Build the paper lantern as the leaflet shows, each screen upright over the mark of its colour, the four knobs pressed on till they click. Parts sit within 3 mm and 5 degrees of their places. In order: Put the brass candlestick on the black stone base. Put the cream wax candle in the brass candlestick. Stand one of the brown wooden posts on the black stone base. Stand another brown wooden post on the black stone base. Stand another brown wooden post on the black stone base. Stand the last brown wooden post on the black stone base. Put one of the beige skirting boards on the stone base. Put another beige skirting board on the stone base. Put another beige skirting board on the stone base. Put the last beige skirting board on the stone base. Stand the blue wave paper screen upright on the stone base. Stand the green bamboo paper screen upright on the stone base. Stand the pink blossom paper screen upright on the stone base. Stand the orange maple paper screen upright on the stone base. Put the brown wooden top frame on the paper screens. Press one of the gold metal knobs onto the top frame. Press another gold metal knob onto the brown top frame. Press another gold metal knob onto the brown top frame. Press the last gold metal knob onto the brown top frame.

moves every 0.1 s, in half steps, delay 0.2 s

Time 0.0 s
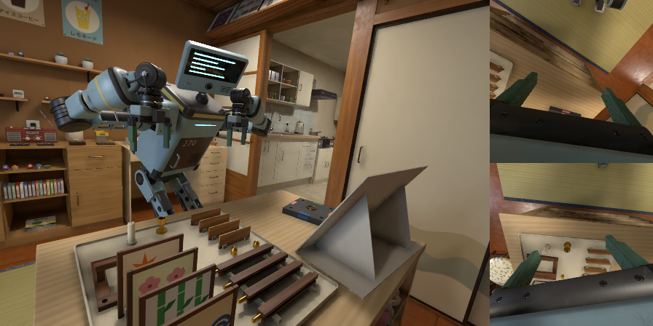C511 R427531424500600499551500586110e359511435 L492533504500600500551500586110e524510567

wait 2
R501502498
R501506494501502498500
R502508492
R505512489503502499500
R504516486503504499500
R506520483502504497500e504518498 Le500498500
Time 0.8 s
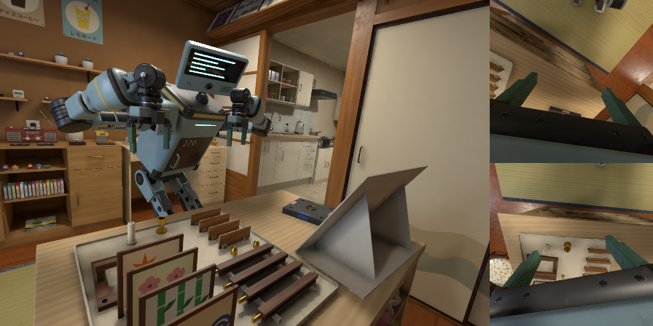C511 R428532423501600500552499586110e359512435 L492533504500600500551500586110e524510567

R507522481502504497500e505520499
R510524480504504498500e509518496
R513530480503504499500e509516496
R514532478502504497500e508520498
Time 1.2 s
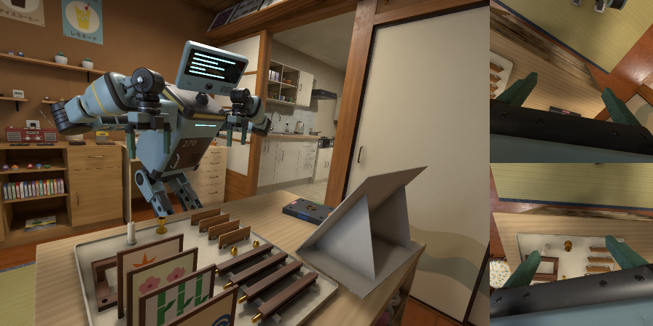C511 R429536420503600502554497584110e359514435 L492533504500600500551500586110e524510567

R516530477502504497500e511518497
R516538477e515520495
R519534476500502500500e515518495
R521536478500502500500e518516494
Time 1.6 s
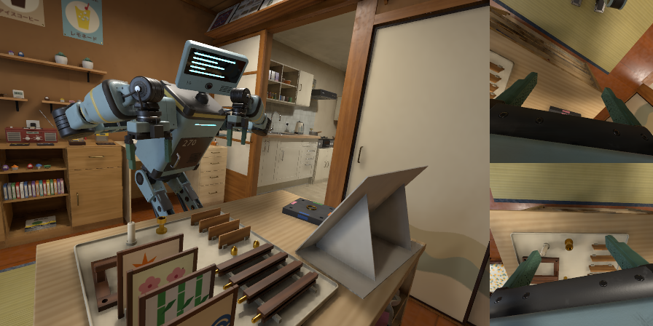C511 R431543415504600505557494582110e361518434 L492532504500600500551500586110e524510567

R522534479e518514494
R523532481e520512494
R523532481e520508494
R521528480497500501500e520506494
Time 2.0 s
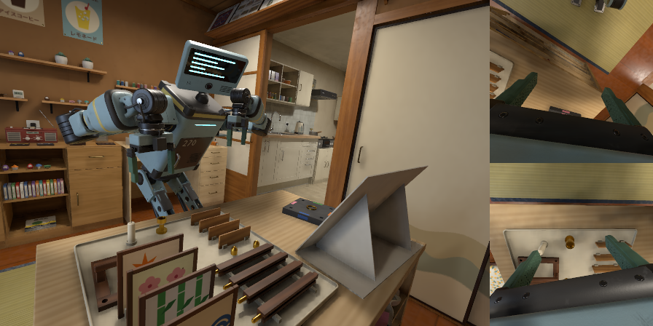C511 R436551410504600505558494581110e366522433 L492533504500600500551500586110e524510567

R520526482496498502500e520504494
R518524485496498502500e518502494
R518520485496498502500e518500494
R514516488496498502500e515498495
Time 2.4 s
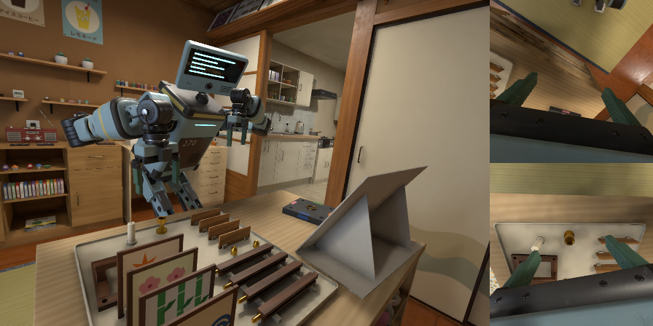C511 R441558405502600504557496582110e371523431 L492532504500600500551500586110e524510567

R512512488496498502500e512496496
R511510490496498502500e511500497
R509508494e508500498
R505506496
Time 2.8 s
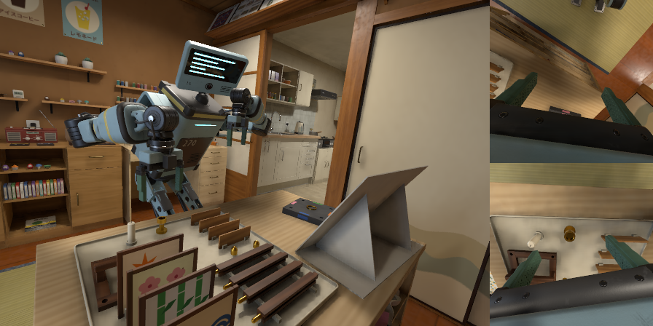C511 R444561402500600501556499583110e374523430 L492533504500600500551500586110e524510567

hold
R501500498
hold
hold
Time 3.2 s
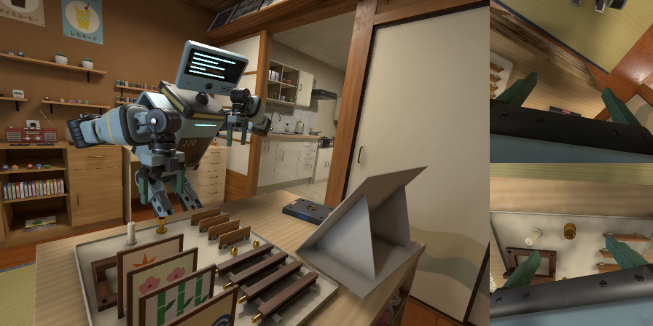C511 R445562402500600501556499583110e375523430 L492533504500600500551500586110e524510567

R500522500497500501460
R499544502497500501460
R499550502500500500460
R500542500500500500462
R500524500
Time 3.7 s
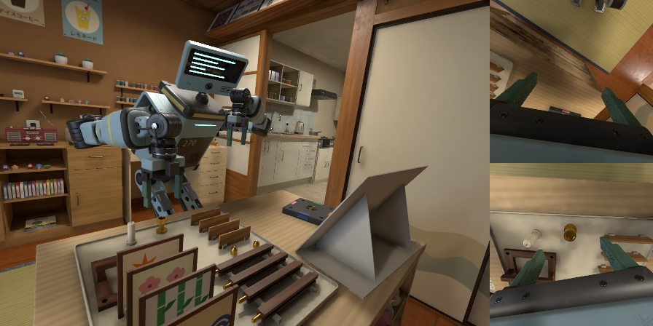C511 R445567402500600499556501583086e375524430 L492533504500600500551500586110e524510567

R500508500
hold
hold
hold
